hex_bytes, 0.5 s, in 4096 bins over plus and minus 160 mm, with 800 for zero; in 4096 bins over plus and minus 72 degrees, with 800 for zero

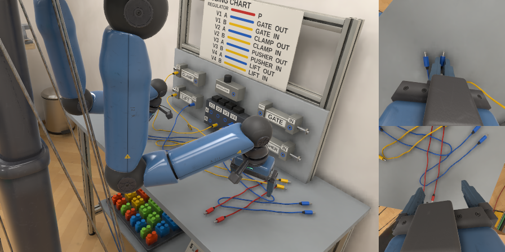R 226 573 734, 17 94 30, 86 0 -50, 94. L -161 686 1188, -34 94 8, 23 0 97, 12. Base. Camera 702, 4 48 88, 100 -8 0

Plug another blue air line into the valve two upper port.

8008008008008008000008D882F52B77C7E38D1FEE800800800
